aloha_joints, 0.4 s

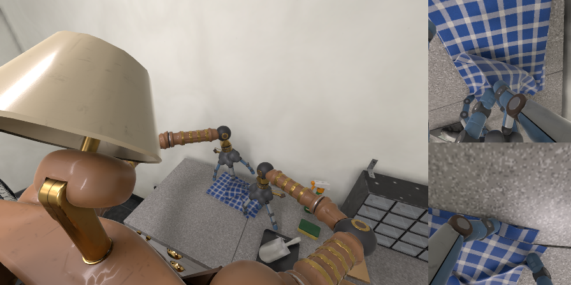R joints 38 82 -98 95 -100 83 98, 714 -160 929, 1 0 -100, -77 64 -1, 70, tips 0 -13 179, 148 0 155, 0 77 178, -148 0 155. L joints 27 86 -87 81 94 -80 -102, 780 21 1045, 1 -26 -97, 91 41 -10, 0, tips 0 1 180, 116 0 177, 1 -16 180, -116 0 177. Torso joints 364. Camera -27 -231 1837, 75 35 -55, 43 -90 1
[0.467, 1.494, -1.522, 1.417, 1.634, -1.388, -1.773, 0.00, 0.000, 0.001, 0.180, 0.116, 0.000, 0.177, 0.001, -0.016, 0.180, -0.116, 0.000, 0.177, 0.670, 1.426, -1.707, 1.658, -1.740, 1.443, 1.706, 0.36, 0.000, -0.013, 0.179, 0.148, 0.000, 0.155, 0.000, 0.077, 0.178, -0.148, 0.000, 0.155, 0.364]

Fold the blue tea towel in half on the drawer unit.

[0.468, 1.495, -1.521, 1.417, 1.634, -1.389, -1.773, 0.00, 0.000, -0.028, 0.160, 0.115, 0.000, 0.177, 0.000, 0.024, 0.150, -0.116, 0.000, 0.177, 0.664, 1.444, -1.725, 1.698, -1.789, 1.443, 1.760, 0.37, 0.000, -0.014, 0.179, 0.148, 0.000, 0.155, 0.000, 0.077, 0.179, -0.148, 0.000, 0.155, 0.364]
